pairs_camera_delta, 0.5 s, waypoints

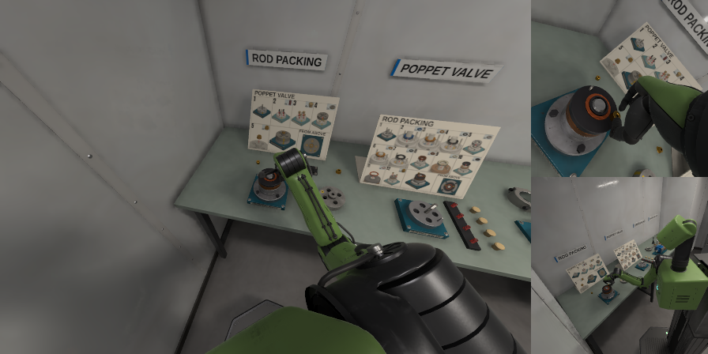R 61 -14 707, 11 55 83, -13 -82 56, 9, tips 19 29 109, 18 61 110, 6 45 63, -10 43 56. Base. Head -26 49. Camera 638, 0 -66 -75

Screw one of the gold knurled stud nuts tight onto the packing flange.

position x=+1 y=+8 z=+8 rotation rx=+0.9 ry=-0.6 rz=-5.9 grip=+7 thumb thumb_x=-1 thumb_y=-4 thumb_z=-2 index index_x=-1 index_y=+9 index_z=-2 middle middle_x=+0 middle_y=-1 middle_z=+10 ring ring_x=+0 ring_y=-2 ring_z=+10 | base forward=+0 left=+0 turn_left=+0.0
